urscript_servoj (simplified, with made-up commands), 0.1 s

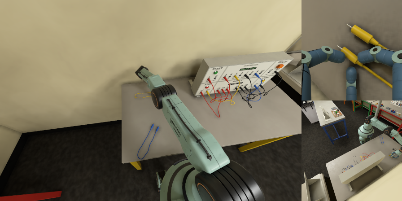R joints -14 86 26 -32 78 -62, 665 33 6, -5 -53 -85, 6 84 -53, 23, tips 0 -20 132, 17 9 132, -17 9 132. Torso joints 320. Base. Head -9 54. Camera 40 199 762, 58 -9 -81, -15 -99 0
servoj([-0.2356, 1.4953, 0.4478, -0.5583, 1.3651, -1.0741])
rq_move(213)
set_thumb([0.000, -0.020, 0.132])
set_index([0.017, 0.009, 0.132])
set_middle([-0.017, 0.009, 0.132])
set_torso([0.320])
set_base([0.000, 0.000, 0.0000])
set_head([-0.1512, 0.9486])

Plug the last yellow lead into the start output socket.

servoj([-0.2363, 1.3976, 0.6661, -0.6024, 1.2203, -1.0795])
rq_move(212)
set_thumb([0.000, -0.020, 0.133])
set_index([0.018, 0.010, 0.133])
set_middle([-0.018, 0.010, 0.133])
set_base([0.000, 0.000, -0.0001])
set_head([-0.1482, 0.9479])
